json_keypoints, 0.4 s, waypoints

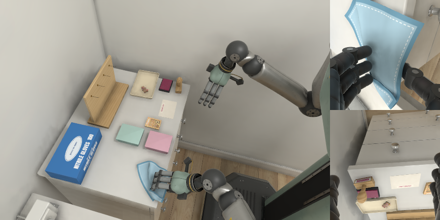R 419 -260 926, 25 0 -97, 0 100 0, 126, tips 0 -75 145, 23 74 147, 0 74 147, -23 74 147. L 513 162 816, 70 2 -71, -71 -1 -71, 35, tips 0 27 145, 23 -26 147, 0 -26 147, -23 -24 146. Camera 452 456 1714, 12 -57 -81, -97 -26 4
{"right": {"points": [388.7, -259.3, 1042.6, 419.1, -332.7, 926.7, 419.1, -186.6, 926.3], "thumb": [0.0, -75.3, 145.1], "index": [23.0, 73.6, 146.7], "middle": [0.0, 73.6, 146.7], "ring": [-23.0, 73.6, 146.7]}, "left": {"points": [428.2, 160.1, 900.8, 493.3, 161.6, 796.2, 532.4, 162.2, 835.1], "thumb": [0.0, 27.3, 145.1], "index": [23.0, -26.3, 146.9], "middle": [0.0, -25.6, 146.8], "ring": [-23.0, -23.7, 146.3]}}

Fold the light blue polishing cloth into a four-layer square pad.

{"right": {"points": [388.5, -258.9, 1042.7, 418.9, -332.4, 926.8, 419.0, -186.3, 926.3]}, "left": {"points": [427.4, 161.1, 901.5, 494.1, 162.7, 798.5, 530.0, 163.2, 834.2], "thumb": [0.0, 23.8, 145.1], "index": [23.0, -22.3, 146.9], "middle": [0.0, -22.1, 146.8], "ring": [-23.0, -22.4, 146.5]}}
